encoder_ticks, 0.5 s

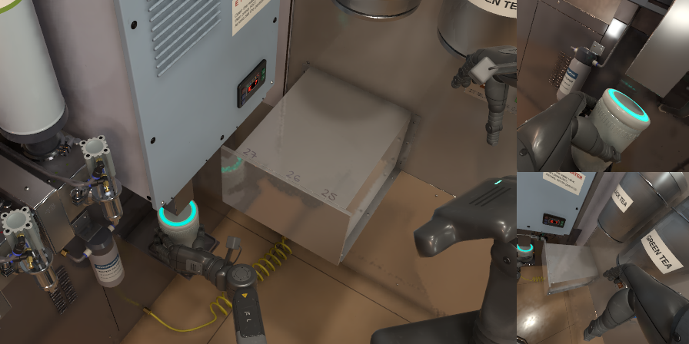R joints 148 27 -66 97 97 -115 72, 429 -88 1135, 0 0 -100, 100 0 0, 96, tips 15 -12 123, 21 106 124, 4 106 125, -13 107 122, -28 104 102. L joints 34 8 -9 60 -80 -44 172, 683 367 531, 95 7 -32, 3 -99 -14, 86, tips 16 6 125, 20 -98 126, 4 -92 127, -12 -90 121, -27 -92 108. Torso joints 105. Camera -128 379 1804, 59 -15 -79, -20 -98 3
3731,2358,1296,3148,3149,742,2863,96,15,-12,123,21,106,124,4,106,125,-13,107,122,-28,104,102,2434,2138,1950,2736,1138,1542,4003,86,16,6,125,20,-98,126,4,-92,127,-12,-90,121,-27,-92,108,105

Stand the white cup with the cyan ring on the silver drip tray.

3731,2357,1296,3147,3148,742,2862,96,15,-12,123,21,106,124,4,106,125,-13,107,122,-28,104,102,2434,2077,2059,2724,1028,1606,4008,71,16,-21,127,20,-93,127,5,-78,126,-12,-90,121,-27,-92,109,105
